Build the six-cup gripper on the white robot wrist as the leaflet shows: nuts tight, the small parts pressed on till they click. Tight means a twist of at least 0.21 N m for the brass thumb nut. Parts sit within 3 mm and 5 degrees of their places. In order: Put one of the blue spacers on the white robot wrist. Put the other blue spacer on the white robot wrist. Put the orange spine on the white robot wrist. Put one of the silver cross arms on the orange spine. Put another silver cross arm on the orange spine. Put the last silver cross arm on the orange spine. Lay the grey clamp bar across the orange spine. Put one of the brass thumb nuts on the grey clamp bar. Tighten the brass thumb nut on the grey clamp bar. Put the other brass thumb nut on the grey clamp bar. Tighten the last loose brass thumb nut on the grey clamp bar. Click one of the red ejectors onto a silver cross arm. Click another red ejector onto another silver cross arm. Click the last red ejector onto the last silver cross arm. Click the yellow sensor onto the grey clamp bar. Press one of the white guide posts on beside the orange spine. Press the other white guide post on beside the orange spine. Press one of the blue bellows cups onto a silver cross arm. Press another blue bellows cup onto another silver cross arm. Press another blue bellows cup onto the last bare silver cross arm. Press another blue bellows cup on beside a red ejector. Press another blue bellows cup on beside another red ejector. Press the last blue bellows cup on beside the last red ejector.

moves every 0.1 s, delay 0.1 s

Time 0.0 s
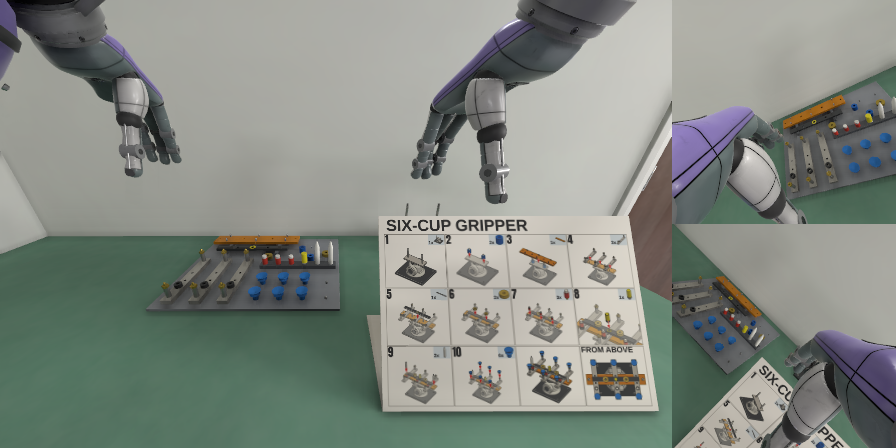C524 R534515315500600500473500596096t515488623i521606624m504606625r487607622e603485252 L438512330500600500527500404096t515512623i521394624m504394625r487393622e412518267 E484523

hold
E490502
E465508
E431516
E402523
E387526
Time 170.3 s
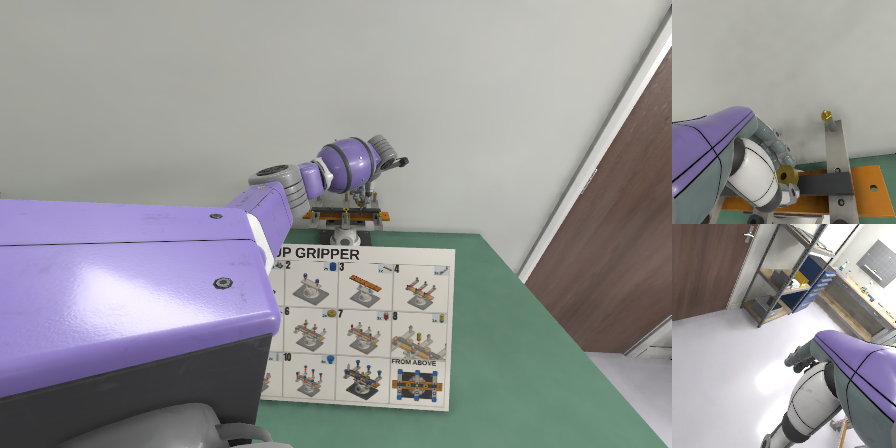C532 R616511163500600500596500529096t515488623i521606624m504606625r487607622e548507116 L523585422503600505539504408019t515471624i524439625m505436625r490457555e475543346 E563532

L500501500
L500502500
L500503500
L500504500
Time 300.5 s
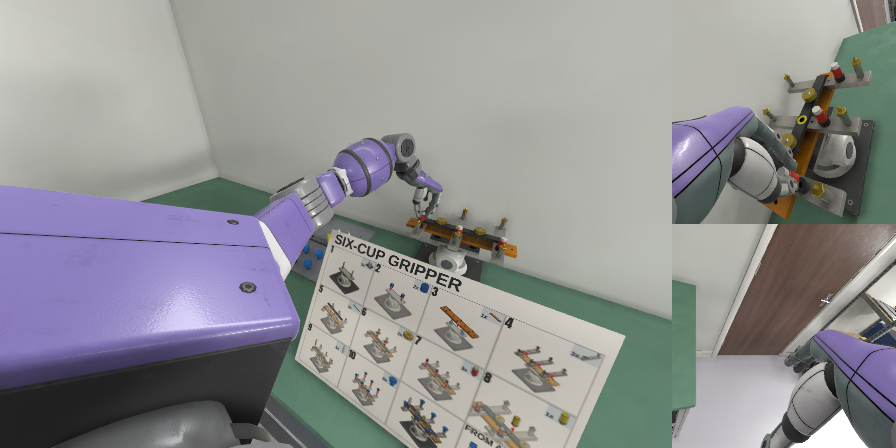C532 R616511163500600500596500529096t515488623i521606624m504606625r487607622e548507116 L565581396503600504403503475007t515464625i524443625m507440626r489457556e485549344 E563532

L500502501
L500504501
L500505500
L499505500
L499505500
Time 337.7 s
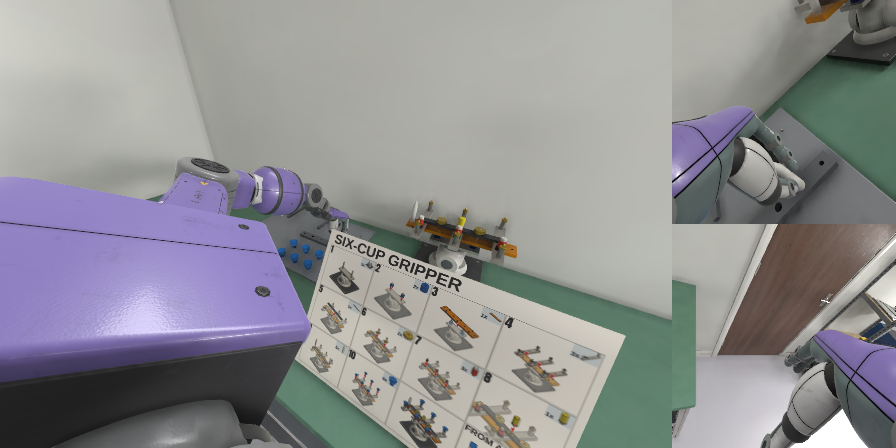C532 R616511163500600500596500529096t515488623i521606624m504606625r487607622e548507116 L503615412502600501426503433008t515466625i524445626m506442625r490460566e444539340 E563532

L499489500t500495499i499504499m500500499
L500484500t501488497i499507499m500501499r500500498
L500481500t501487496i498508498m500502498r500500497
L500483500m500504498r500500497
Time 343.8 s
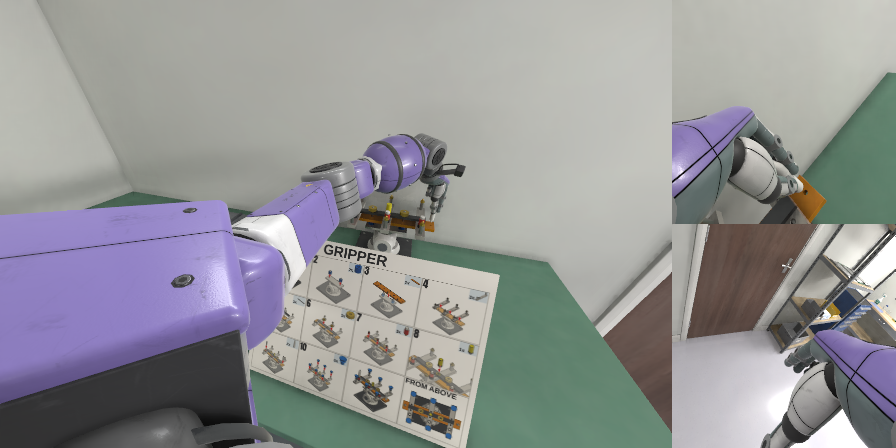C532 R616511163500600500596500529096t515488623i521606624m504606625r487607622e548507116 L578582404506600499436503423004t515464624i524448626m506443625r490457556e499541342 E563532

L499502499
hold
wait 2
L501501500
L502502501
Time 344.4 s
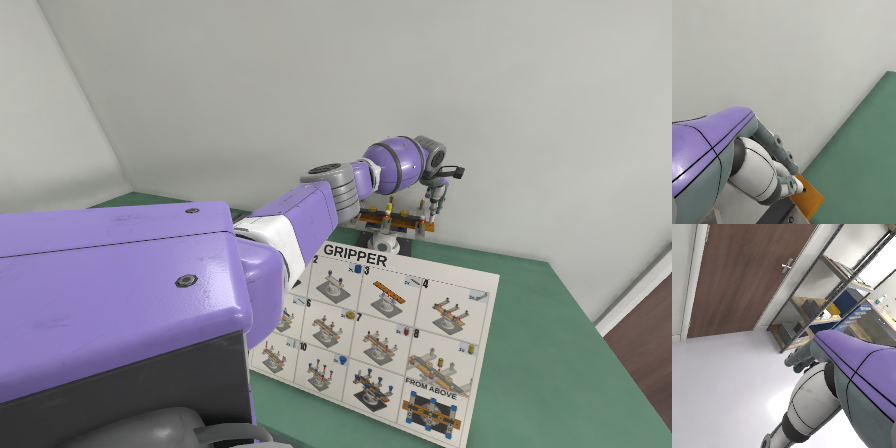C532 R616511163500600500596500529096t515488623i521606624m504606625r487607622e548507116 L578583404506600499436503423004t515464624i524448626m506443625r490457556e498542342 E563532

L502504500
L501504500
L500504500
L500504500
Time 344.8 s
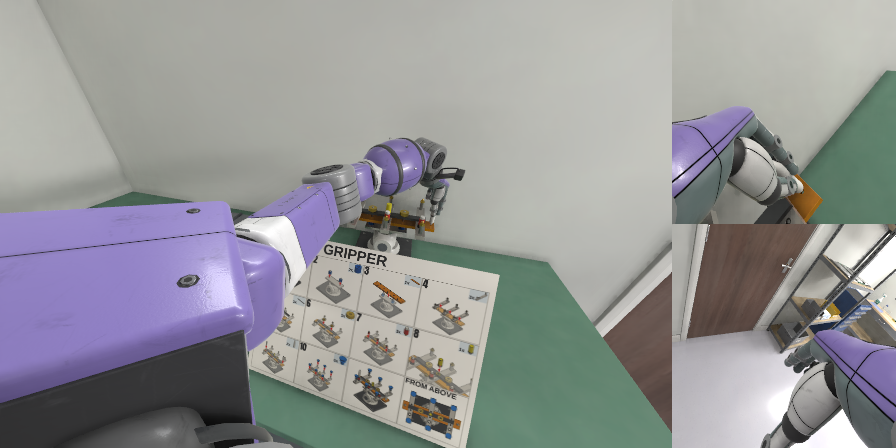C532 R616511163500600500596500529096t515488623i521606624m504606625r487607622e548507116 L578584404506600499436503423004t515464624i524448626m506443625r490457556e499542342 E563532

L500504500
hold
hold
L500501500
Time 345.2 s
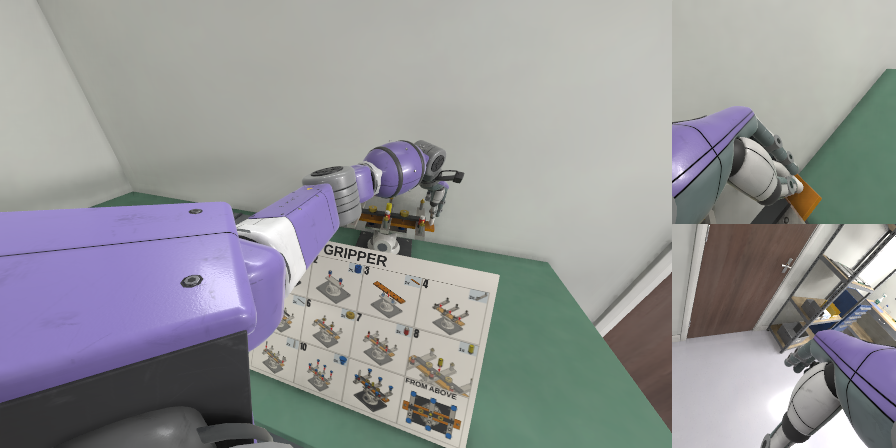C532 R616511163500600500596500529096t515488623i521606624m504606625r487607622e548507116 L578585404506600499436503423004t515464624i524448626m506443625r490457556e499543342 E563532

hold
hold
L500502500t502484494i497511495m500506497
L500504499t504474489i496516492m500511494r500500501
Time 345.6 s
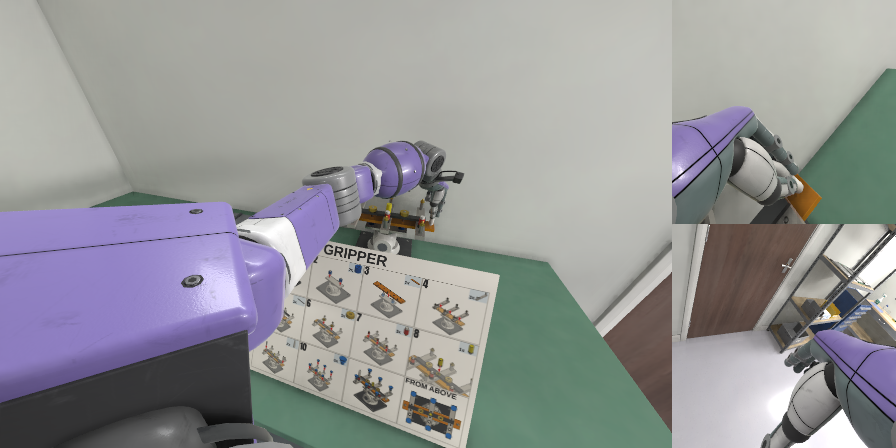C532 R616511163500600500596500529096t515488623i521606624m504606625r487607622e548507116 L578586404506600499436503423004t515464624i524448626m506443625r490457556e499543342 E563532

L500506499t504471487i496517491m500513493
L500506500t506471487
L499507500r500500499
L499508501i498515493
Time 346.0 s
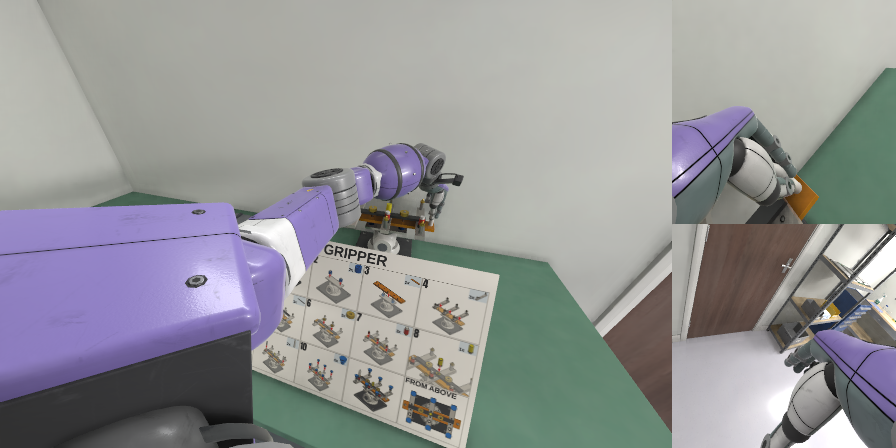C532 R616511163500600500596500529096t515488623i521606624m504606625r487607622e548507116 L578587404507600499436504423003t512464624i521450624m506442625r490457556e499544342 E563532

hold
L500508501
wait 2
L500506500
L500504500
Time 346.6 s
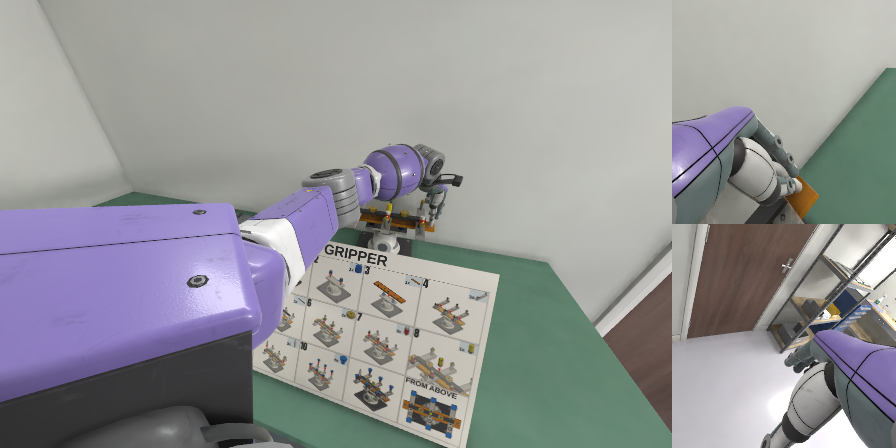C532 R616511163500600500596500529096t515488623i521606624m504606625r487607622e548507116 L578587404507600499436504423001t514464624i523452624m507442624r490457556e499544342 E563532

L501501501t507471487i496511494m499515493
L501500501
L501498501i496509495
L502498500i496506497
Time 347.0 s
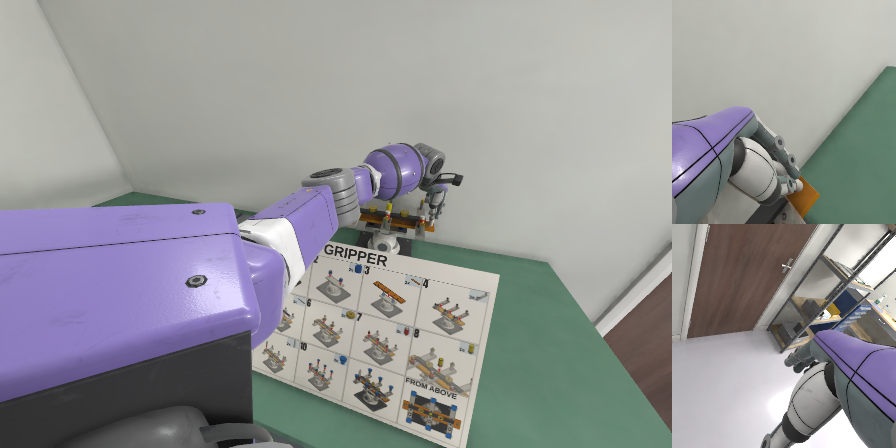C532 R616511163500600500596500529096t515488623i521606624m504606625r487607622e548507116 L578587404506600499436503423000t515463624i525456623m508442625r490457556e499544342 E563532

Lm497516492
L502498500
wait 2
Lt503485495i498504498m498509496
Lt501500500i501500500m500501500
Lt500501500i500499500m500499500
Lt500501500i500498500m501498500
Lt500501500i500497500m501498500
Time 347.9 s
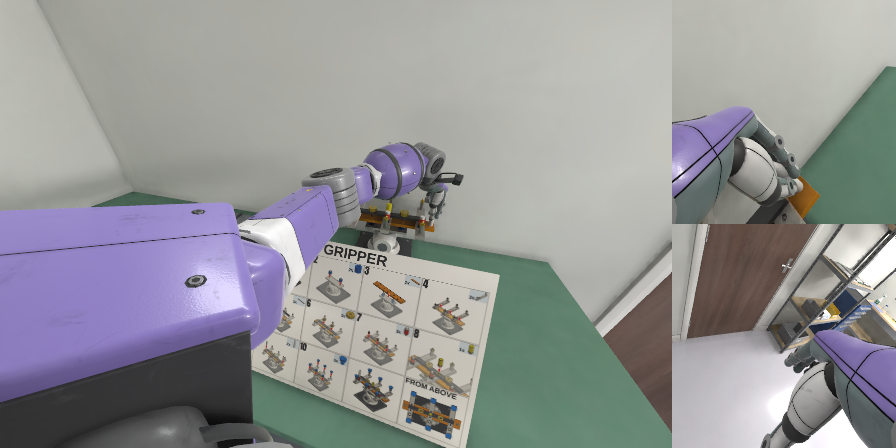C532 R616511163500600500596500529096t515488623i521606624m504606625r487607622e548507116 L578587404506600499436503423004t514466624i524454623m508440625r490457556e499543342 E563532

Lt501502499i501496500m500498499
Lt501507499i502485501m499493499r500502504
Lt501510500i501479502m499492500r500501505
L500500500t500506501i499484502m498495501r500501505
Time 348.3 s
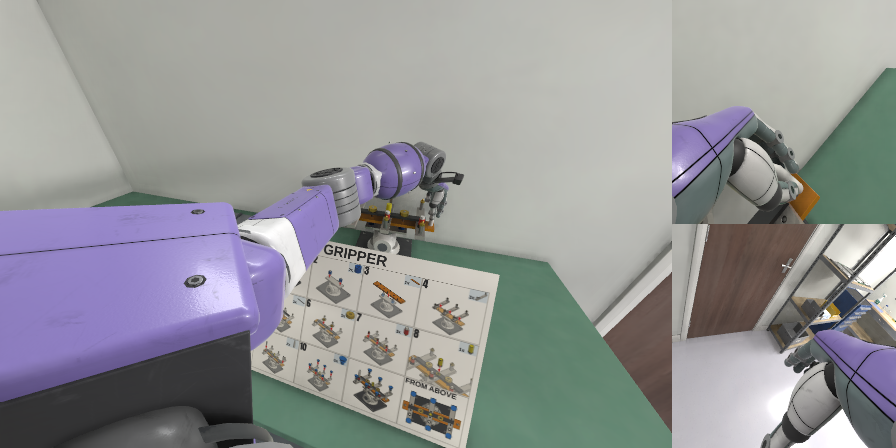C532 R616511163500600500596500529096t515488623i521606624m504606625r487607622e548507116 L578586404506600499436503423016t515470624i526444624m508435624r490458558e499543342 E563532

Li498493501m499499501r500501506
Lt500499500m499501500r500501505
Lr500501504
L500494500
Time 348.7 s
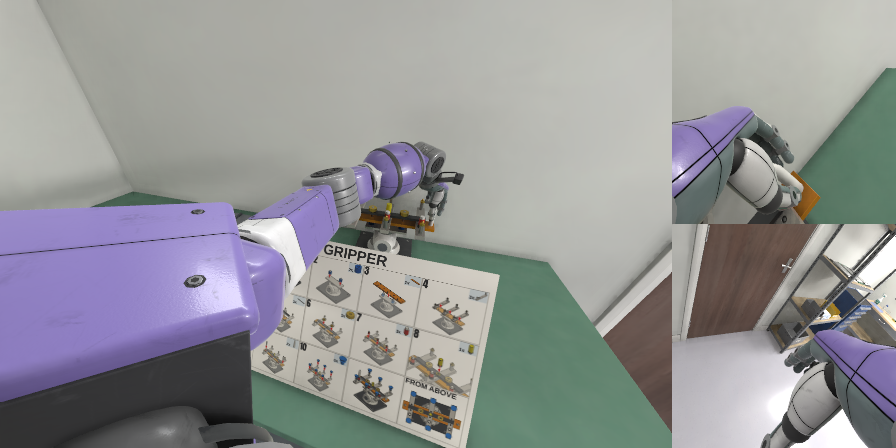C532 R616511163500600500596500529096t515488623i521606624m504606625r487607622e548507116 L578586404506600499436503423027t515474624i524432625m507432625r490460565e499543342 E563532

L499484499500500501500
L498473498e499485502
L498465499e498481500
L492463500501501500500
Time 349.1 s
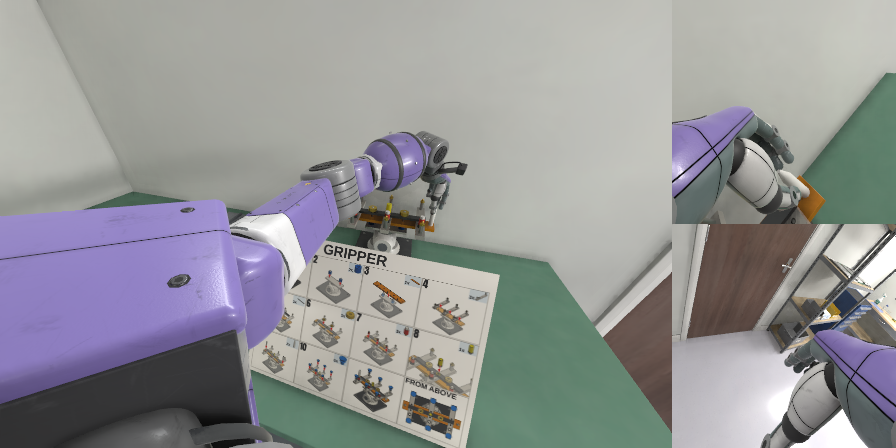C532 R616511163500600500596500529096t515488623i521606624m504606625r487607622e548507116 L578579403505600499436503423027t515474624i524432625m507433625r490460566e499540342 E563532

L483468499502503500500
L471480499504505501500
L462493498505506501500
L456504497505507501500
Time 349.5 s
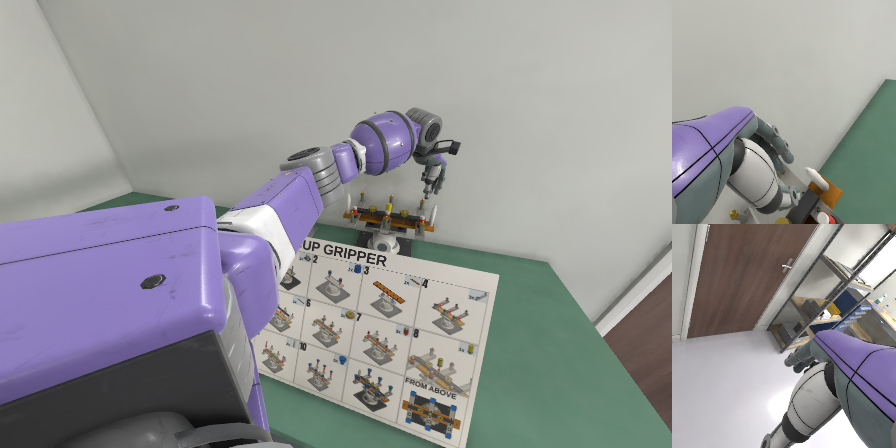C532 R616511163500600500596500529096t515488623i521606624m504606625r487607622e548507116 L569567403505600503432506426027t515474624i524432625m507433625r490460566e491536344 E563532

L449507496506509501500
L446508495507509502500
L443509494507509502500
L445510493506510502500
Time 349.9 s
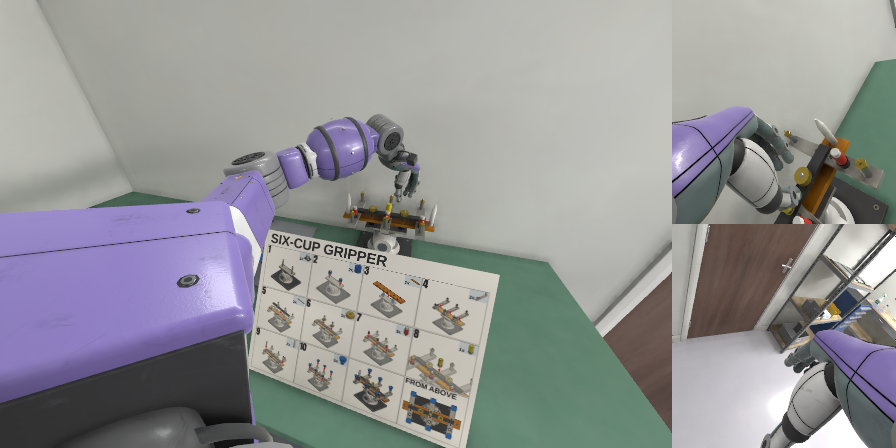C532 R616511163500600500596500529096t515488623i521606624m504606625r487607622e548507116 L548570402504599513424511436027t515474624i524432625m506433625r490460566e466538346 E563532

L445511495506510502500
L445511495506509503500
L444511495507509503500
L444511494507509503500e453490474
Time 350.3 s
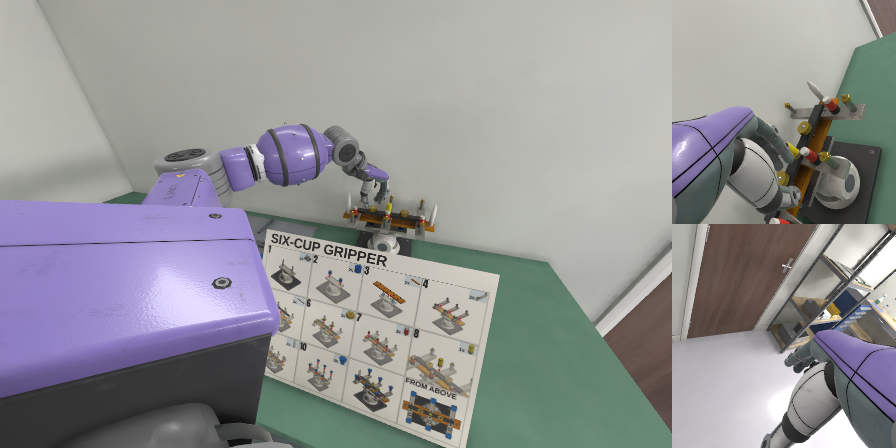C532 R616511163500600500596500529096t515488623i521606624m504606625r487607622e548507116 L526574400503597522416514448027t515474624i524432625m506433625r490460566e443535339 E563532

L443512494506509503500e457492472
L445511495506509503500e463493472
L444510496507509504500e466494471
L445509496507509504500e469497470
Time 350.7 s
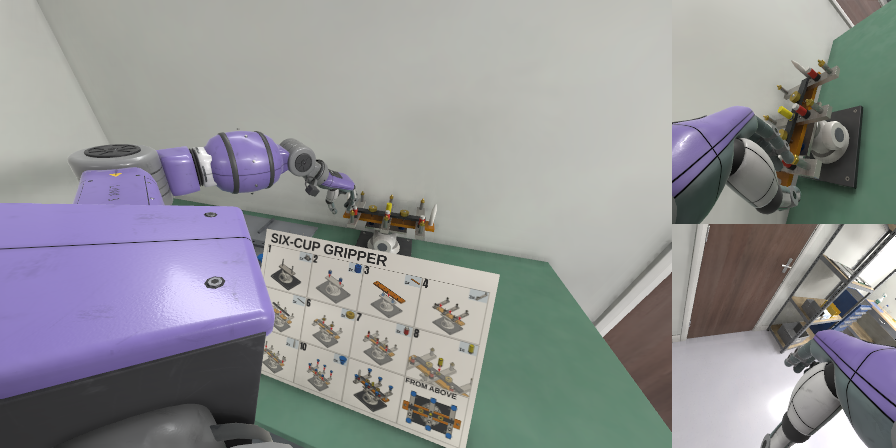C532 R616511163500600500596500529096t515488623i521606624m504606625r487607622e548507116 L499579398502594534409515462027t515474624i524432625m506433625r490460566e421530325 E563532

L444510495506509504500e471501469
L444510494506509505500e474508470
L445509494507509505500
L444511494507509505500
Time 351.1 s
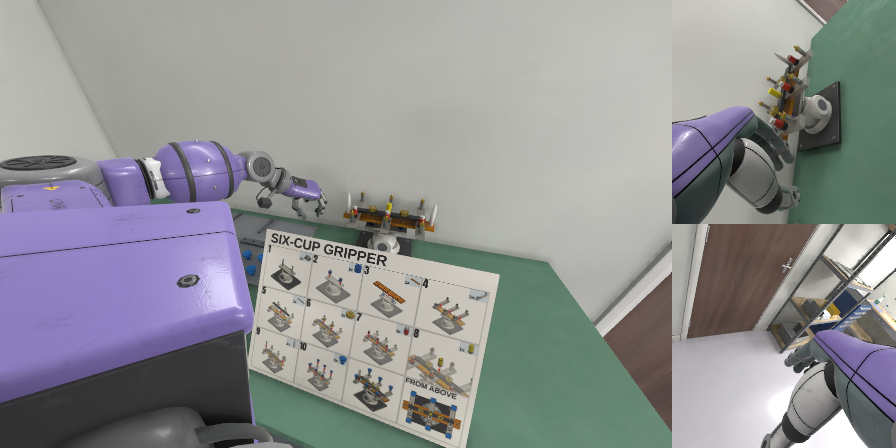C532 R616511163500600500596500529096t515488623i521606624m504606625r487607622e548507116 L479582396501591541404513474027t515474624i524432625m506433625r490460566e412531315 E563532

L445511495507508506500
L446510497507508506500
L448509497506508506500
L452513496505507505500
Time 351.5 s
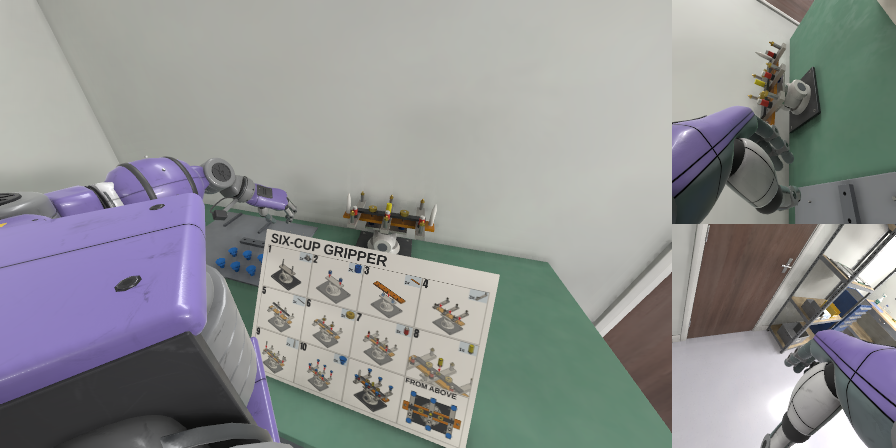C532 R616511163500600500596500529096t515488623i521606624m504606625r487607622e548507116 L456586394500586550401508487027t515474624i524432625m506433625r490460566e404539303 E563532

L461518496505506505500
L471527498504504504500
L482535499502502502500
L491537500501501501500
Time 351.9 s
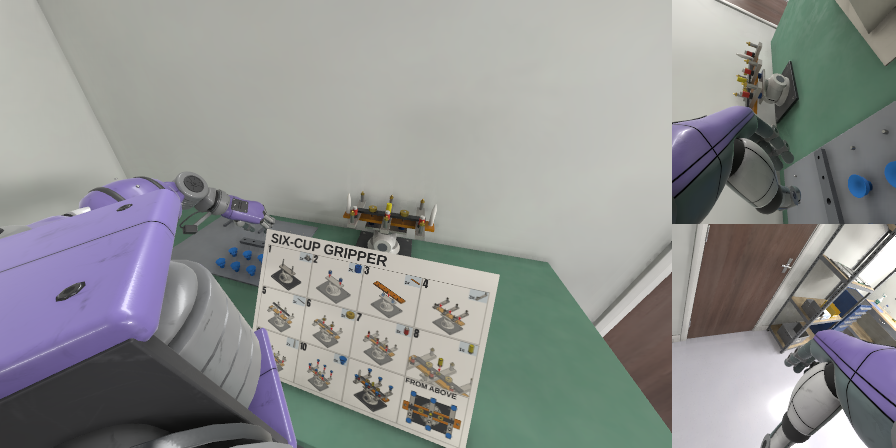C532 R616511163500600500596500529096t515488623i521606624m504606625r487607622e548507116 L441595393500583556400503495027t515474624i524432625m506433625r490460566e402547297 E563532

L497535500
L499529500
L499522500
L500514500
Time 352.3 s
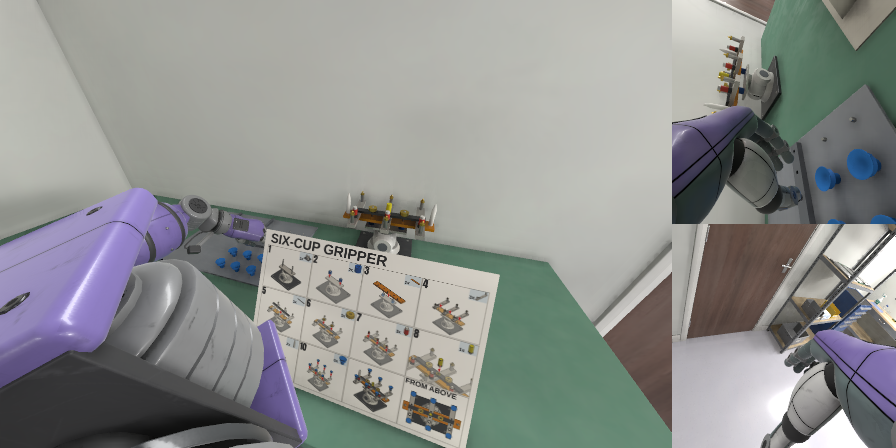C532 R616511163500600500596500529096t515488623i521606624m504606625r487607622e548507116 L440609393500583556400503495027t515474624i524432625m506433625r490460566e404555297 E563532

L500507500
hold
hold
hold
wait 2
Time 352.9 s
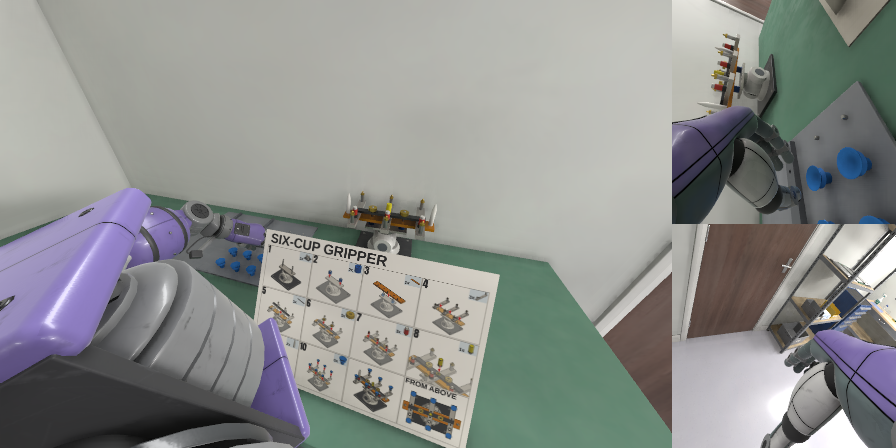C532 R616511163500600500596500529096t515488623i521606624m504606625r487607622e548507116 L440611393499583556400502495027t515474624i524432625m506433625r490460566e404557297 E563532

Lt500504501i499494502m499504498
Lt499516502i497482503m499516486
Lt500528501i495473501m499521470
Lt500530498i495472497m500517460
Lt501523497i494481496m501507467
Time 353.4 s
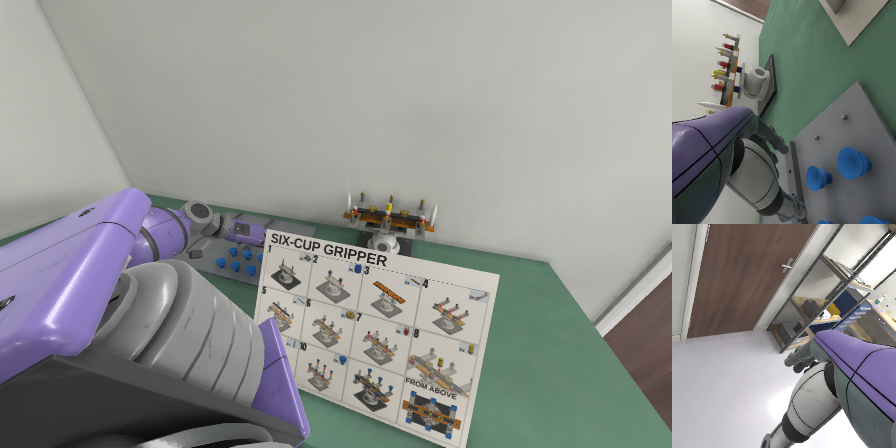C532 R616511163500600500596500529096t515488623i521606624m504606625r487607622e548507116 L440611393499583556400502495050t515495626i520409628m505453601r490460566e404557297 E563532

Li496490497m501502484
Lm500501494
Lm500500497
Lt500493501i500502501
Lt500487502i500508502
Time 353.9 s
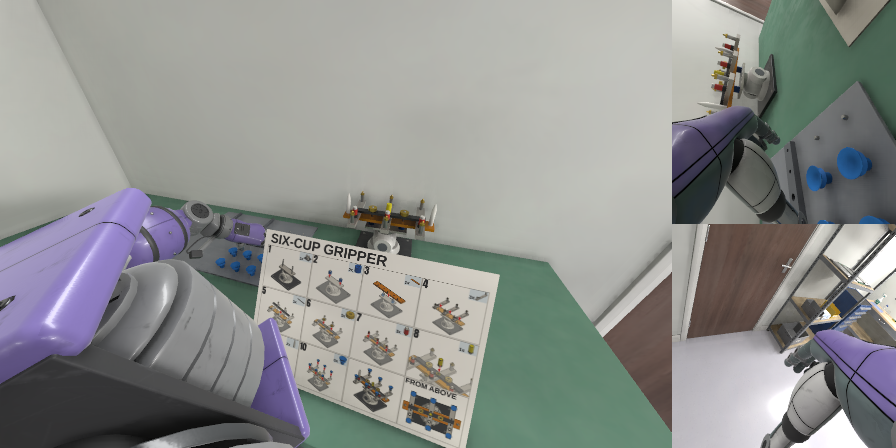C532 R616511163500600500596500529096t515488623i521606624m504606625r487607622e548507116 L440611393499583556400502495071t515512623i515394624m506457575r490460566e404557297 E563532

Lt500484501i500511502
Lt500488500i500512500
Lt499490500i499511500
Lt499489500i499510500
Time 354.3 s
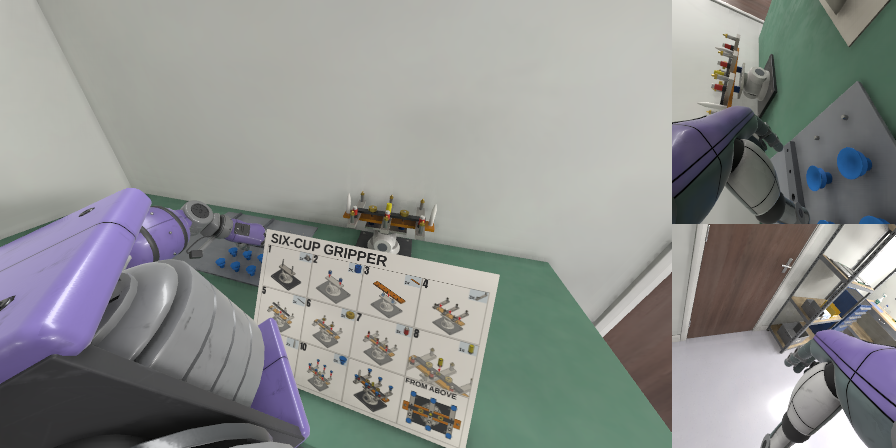C532 R616511163500600500596500529096t515488623i521606624m504606625r487607622e548507116 L440611393499583556400502495047t516494625i515409626m506456575r490460566e404557297 E563532

Lt500492500i500512500
Li500511500
Lt500498500i500504500
Lt500498500i500504500
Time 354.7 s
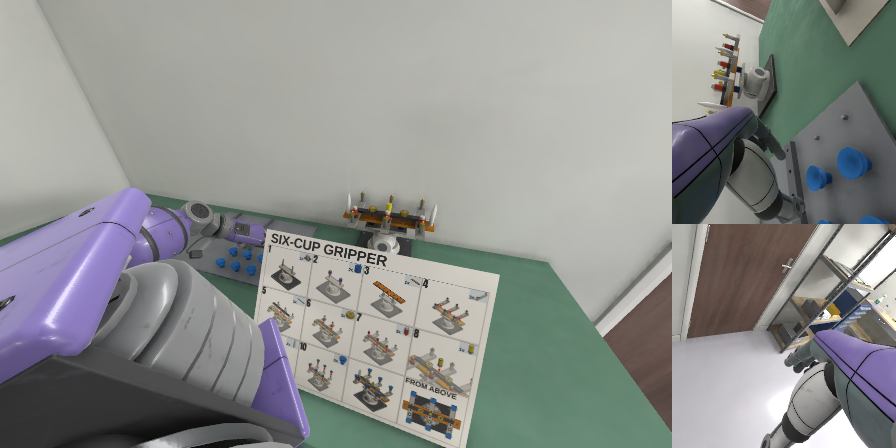C532 R616511163500600500596500529096t515488623i521606624m504606625r487607622e548507116 L440611393499583556400502495031t515485625i515422626m506456575r490460566e404557297 E563532

Lt500497500i500502500
Lt500499500i500503500
L500501500t501492499i501509499m500500498r500500499
L500506500t500499500i500501500m500500499r500500501
L499511501i500498500m500500501r500500501
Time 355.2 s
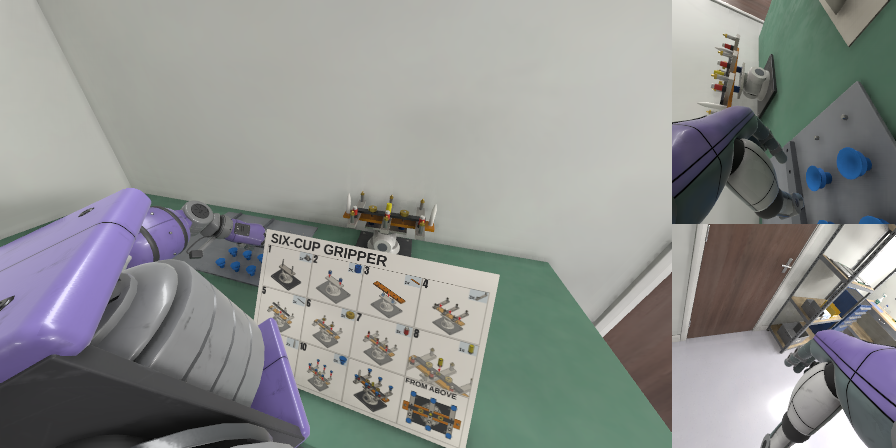C532 R616511163500600500596500529096t515488623i521606624m504606625r487607622e548507116 L440611393499583556400502495022t515480624i516429625m506456573r490460566e404557297 E563532

L499515501m500500501
L499516501
L499515500r500500499
L500513500
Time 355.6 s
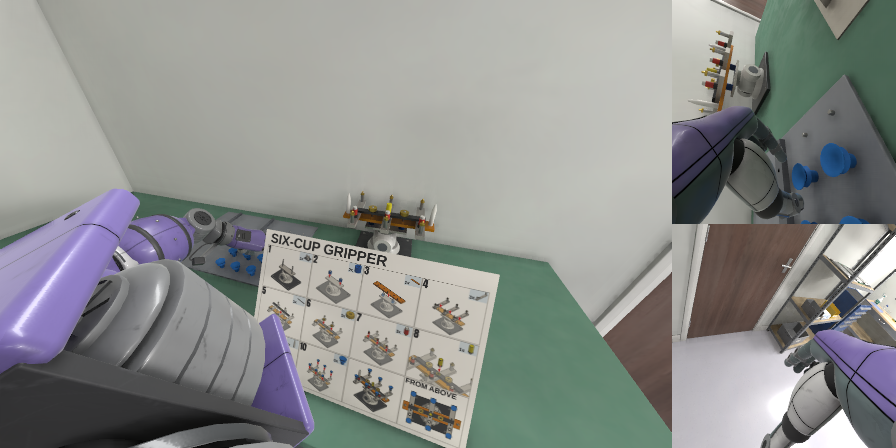C532 R616511163500600500596500529096t515488623i521606624m504606625r487607622e548507116 L439618394499583556400503495026t515482625i515425626m506457574r490460567e406560298 E563532

L500511500
L500508500
hold
hold
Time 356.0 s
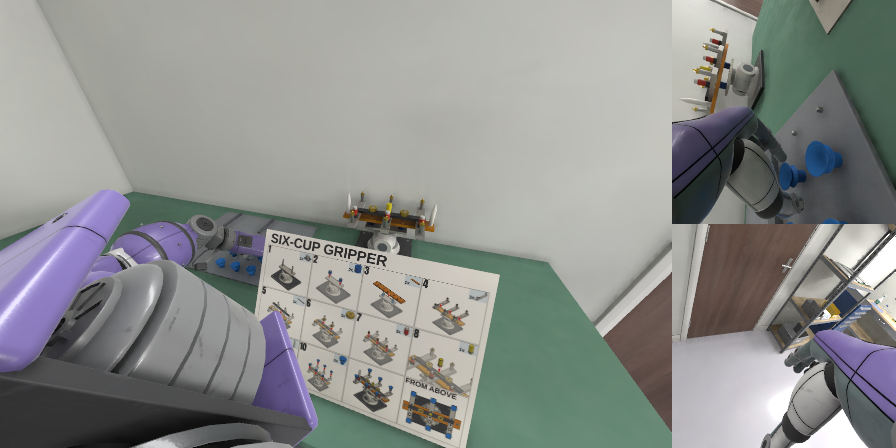C532 R616511163500600500596500529096t515488623i521606624m504606625r487607622e548507116 L439622394499583556400503495027t515482625i515425626m506456574r490460566e407563298 E563532

hold
hold
hold
L499500500
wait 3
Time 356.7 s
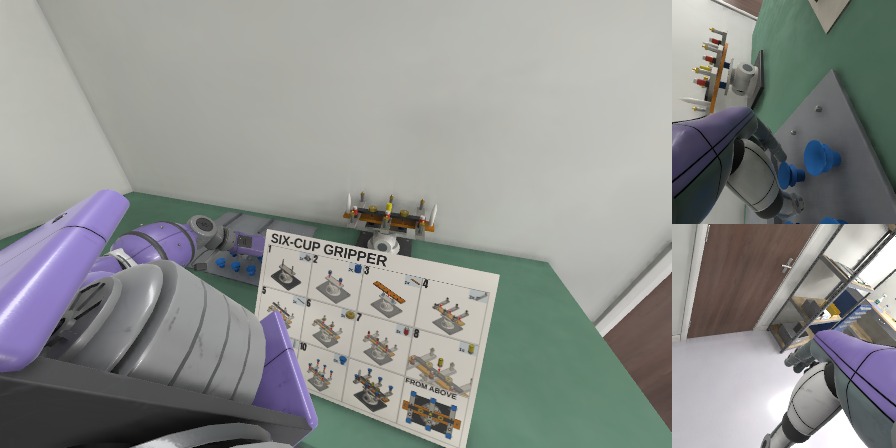C532 R616511163500600500596500529096t515488623i521606624m504606625r487607622e548507116 L439622394499583556400502495027t515482625i515425626m506456574r490460566e407563298 E563532

Lt500494500i500505500
L500501500
Lt500495500i500505500
Lt500495500i500505500
Lt500496500i500505500
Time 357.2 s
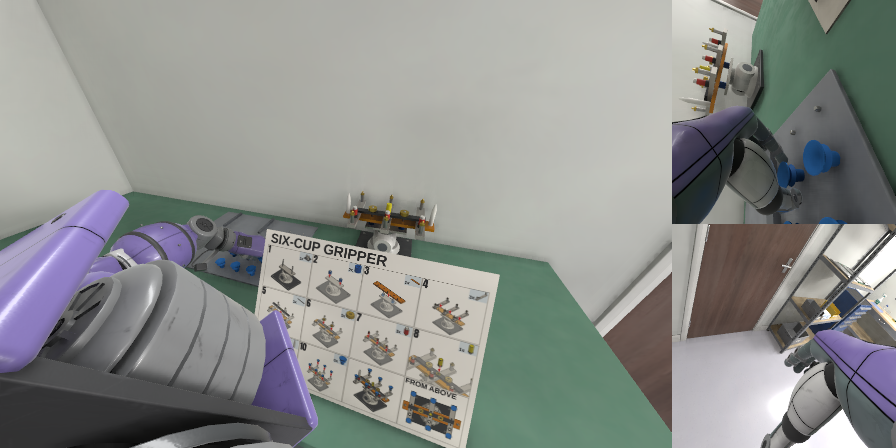C532 R616511163500600500596500529096t515488623i521606624m504606625r487607622e548507116 L439622394499583556400503495018t515476625i515430626m506457574r490460566e407563298 E563532

Lt500495500i500506500
Lt500495500i500506500
Lt500499499i500502499
Lt500493498i501508498m500500499r500500499
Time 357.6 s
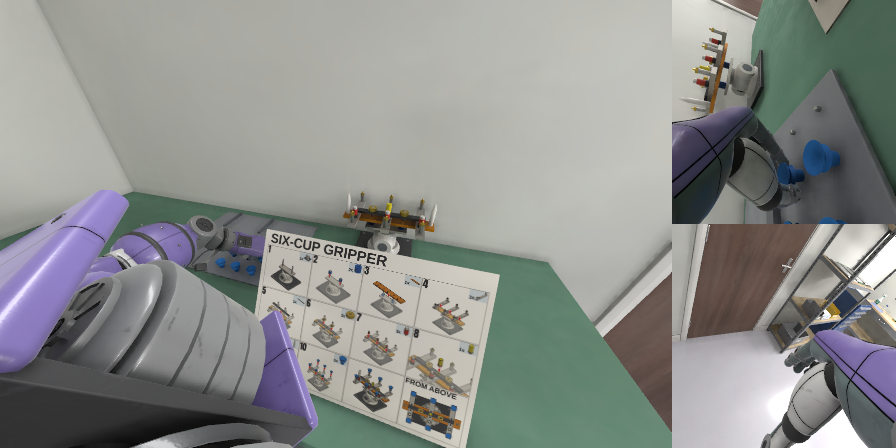C532 R616511163500600500596500529096t515488623i521606624m504606625r487607622e548507116 L439622394499583556400503495012t515472625i515434626m506457574r490460566e407563298 E563532

Lt501485495i502515495m500500497r500500497
Lt502481494i503518494
Lm500500497r500500497
L500497499t501482495i502518494m500500497r500500497
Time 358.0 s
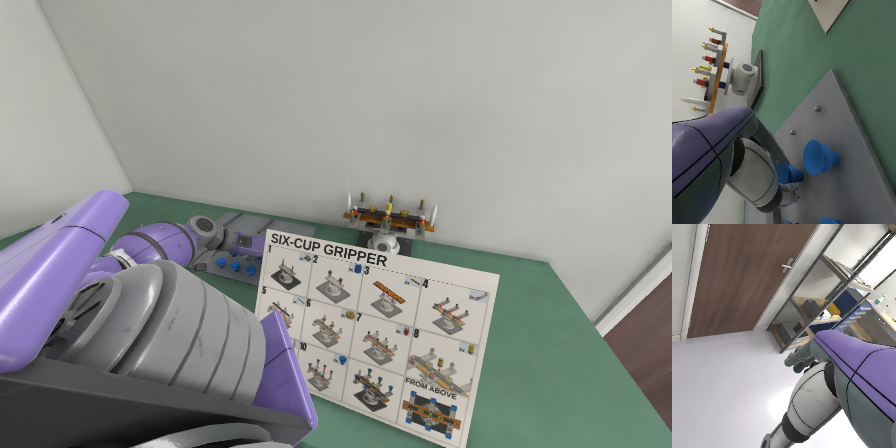C532 R616511163500600500596500529096t515488623i521606624m504606625r487607622e548507116 L439622394499583556400502495010t515471624i516436625m506456571r490460563e407563298 E563532

L500492499m500500497
L500486500m500500497r500500497
L501482500
L501482500m500500497r500499497
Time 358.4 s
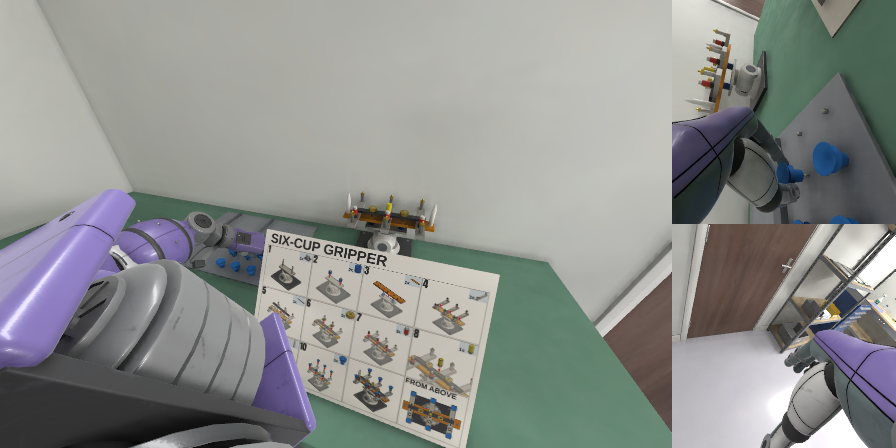C532 R616511163500600500596500529096t515488623i521606624m504606625r487607622e548507116 L439618394499583556400502495010t515471624i515436625m506456568r490460559e406561298 E563532

L500485500
L499490500m500500497
Lr500499499
hold
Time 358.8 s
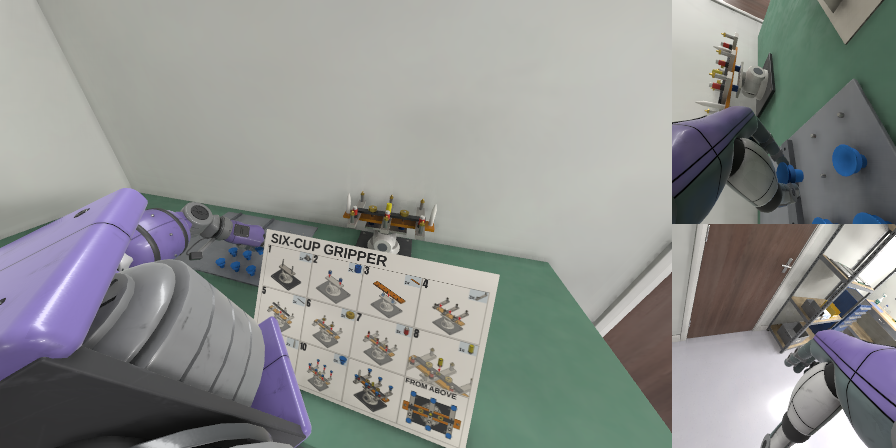C532 R616511163500600500596500529096t515488623i521606624m504606625r487607622e548507116 L439612393499583556400502495010t515471624i515436625m506456564r490459557e405558297 E563532

Lm500499499r500499499
hold
L501495500
L501485500
L501473500
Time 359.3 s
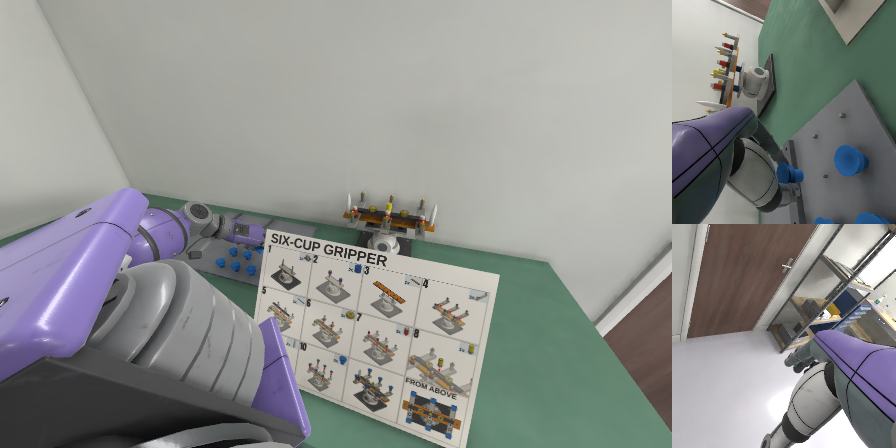C532 R616511163500600500596500529096t515488623i521606624m504606625r487607622e548507116 L439611393499583556400503495010t515471624i515436625m506455563r490458556e405557297 E563532

L500464500
L500458500
L501454500
L501455500
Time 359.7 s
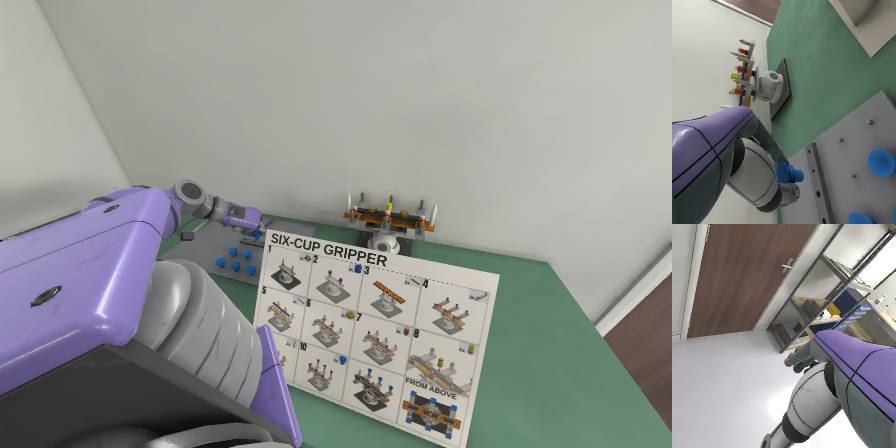C532 R616511163500600500596500529096t515488623i521606624m504606625r487607622e548507116 L439596393499583556400502495010t515471624i515436625m506455563r490458556e403550296 E563532

L500457500
L500463500
L500470500
L500477500
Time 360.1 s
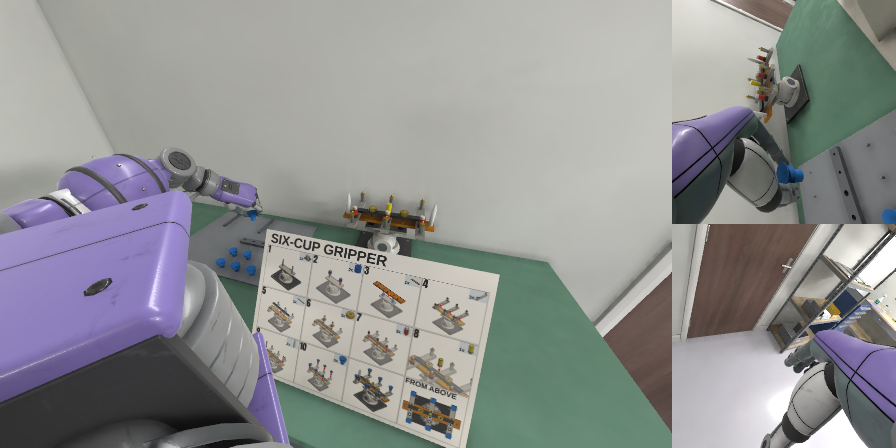C532 R616511163500600500596500529096t515488623i521606624m504606625r487607622e548507116 L439578393499583556400502495010t515471624i515436625m506455563r490458556e402543296 E563532

L500483501
L499489501
hold
L500499500
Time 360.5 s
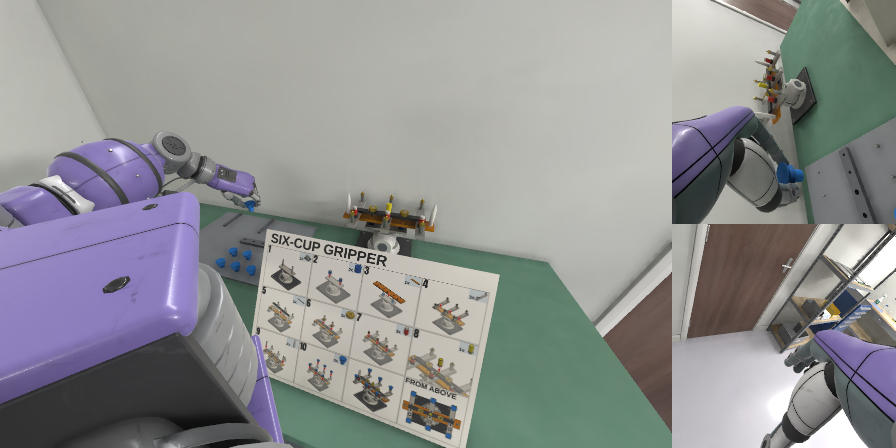C532 R616511163500600500596500529096t515488623i521606624m504606625r487607622e548507116 L439572393499583556400502495010t515471624i515436625m506455563r490458556e402539297 E563532

hold
hold
B500500497
B501499486
B503499470
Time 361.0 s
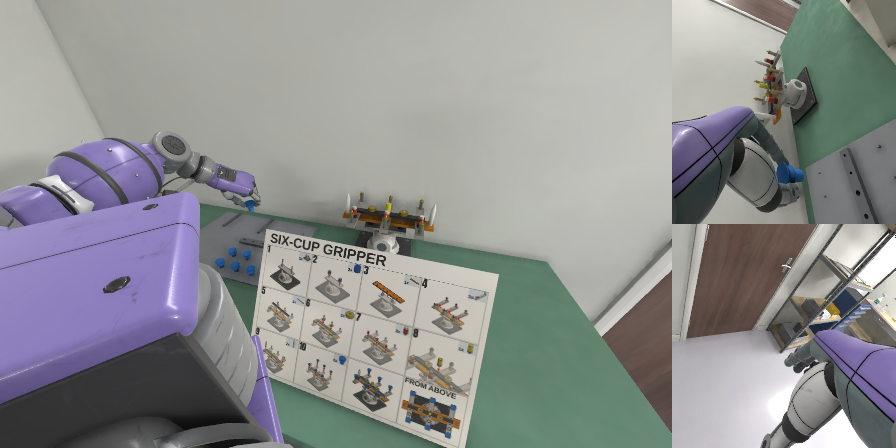C532 R616511163500600500596500529096t515488623i521606624m504606625r487607622e548507116 L439572393499583556400503495010t515471624i515436625m506455563r490458556e402539297 E563532

B505498455
B506498442
B507497433
B507497427
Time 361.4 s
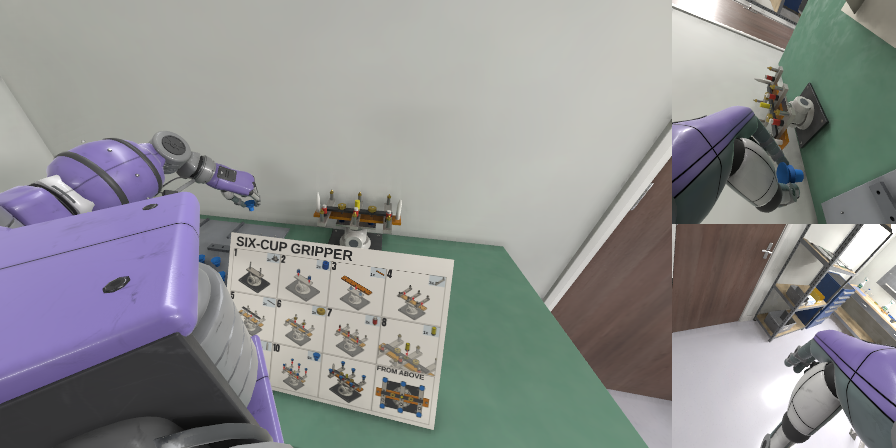C532 R616511163500600500596500529096t515488623i521606624m504606625r487607622e550507117 L439572393499583556400503495010t515471624i515436625m506455563r490458556e399539295 E563532

B507496427
B506497429
B506497435
B505498444
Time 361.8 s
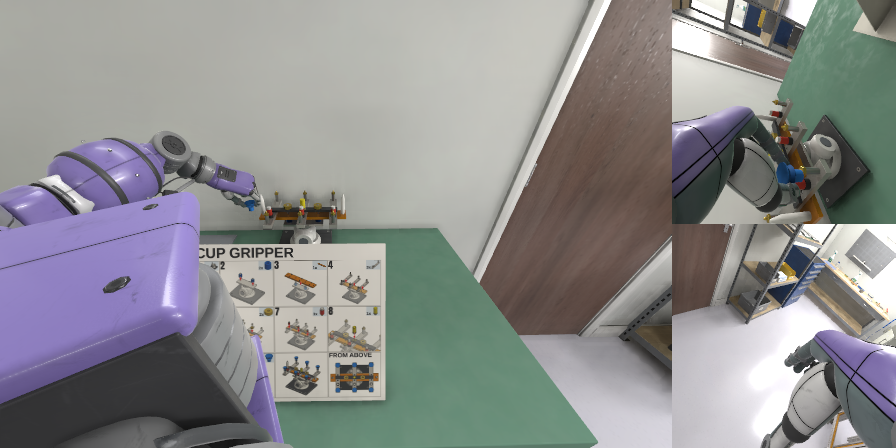C532 R616511163500600500596500529096t515488623i521606624m504606625r487607622e550507117 L439572393499583556400502495010t515471624i515436625m506455563r490458556e399539295 E563532

B504498458
B503499472
B502499488
hold
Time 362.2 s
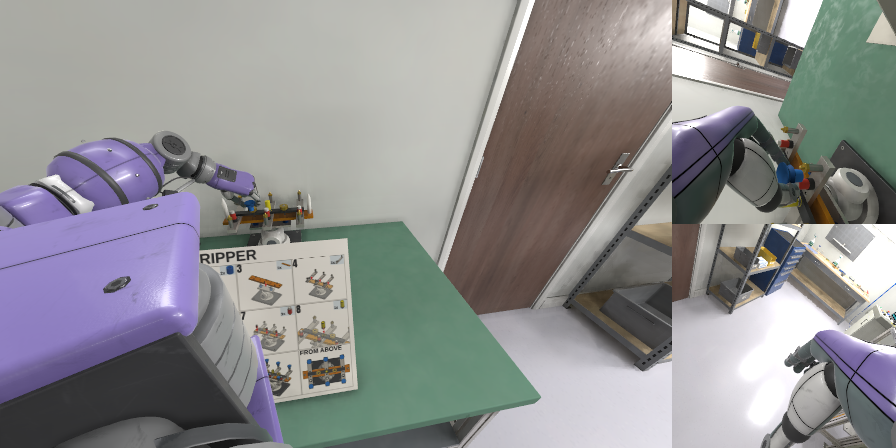C532 R616511163500600500596500529096t515488623i521606624m504606625r487607622e548507116 L439572393499583556400502495010t515471624i515436625m506455563r490458556e401539297 E563532

hold
hold
hold
hold
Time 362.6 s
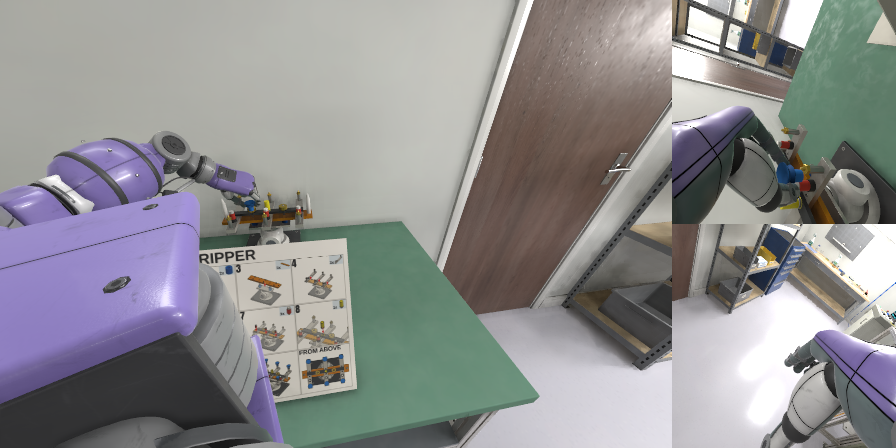C532 R616511163500600500596500529096t515488623i521606624m504606625r487607622e548507116 L439572393499583556400502495010t515471624i515436625m506455563r490458556e402539297 E563532

L505499509500498500500
L511497520499496500500
L517495531499494501500
L521494538498492501500
